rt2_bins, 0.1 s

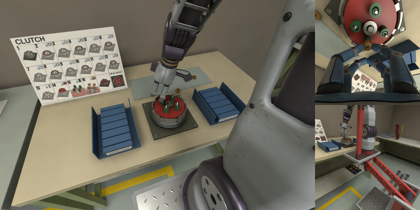R 664 32 982, 12 19 -97, -84 54 0, 17, tips 18 -16 146, 18 17 146, -18 4 141, -18 -6 142. Base. Head -19 49. Camera 287 165 1374, 62 -21 -76, -32 -95 0

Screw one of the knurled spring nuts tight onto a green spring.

0 129 127 128 128 128 101 251 128 128 128 128 129 129 128 128 128 128 128 128 128 128 128 128 128
